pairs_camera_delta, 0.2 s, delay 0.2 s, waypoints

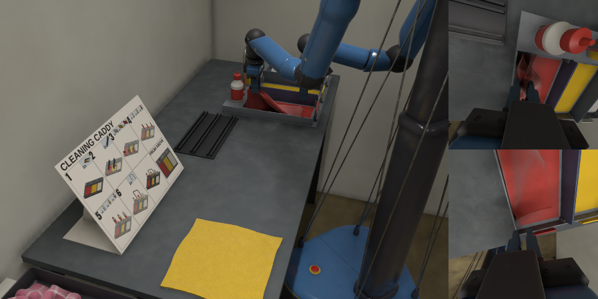R 314 -214 1677, 5 75 66, 33 -64 70, 16. L 129 -248 1728, 6 74 67, 32 -65 69, 16. Base. Camera 1708, 0 -83 -56

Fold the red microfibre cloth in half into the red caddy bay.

R: position x=+3 y=-15 z=-11 rotation rx=-1.7 ry=-0.3 rz=+0.5 | L: position x=+2 y=-14 z=-10 rotation rx=-1.8 ry=-0.3 rz=+0.4 grip=-1 | base forward=+0 left=+0 turn_left=+0.0
